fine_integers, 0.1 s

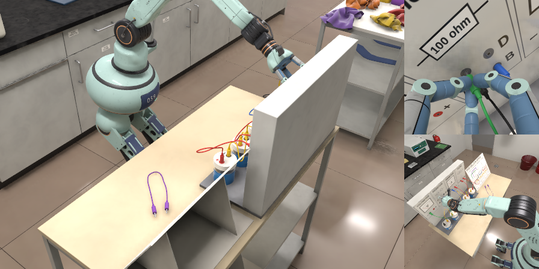R 719 -88 260, 84 -29 -46, -53 -27 -80, 6, tips 0 -8 142, 11 4 143, -11 6 144. Base. Camera 994 -1332 984, -36 70 -61, 88 48 2
71926,-8845,25962,-17811,15861,-13390,570,0,-838,14214,1063,436,14344,-1092,645,14391,0,0,0

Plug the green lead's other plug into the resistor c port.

72236,-8891,25961,-17806,15865,-13383,53,0,143,13634,-1230,-412,12851,1145,-355,12901,0,-4,0
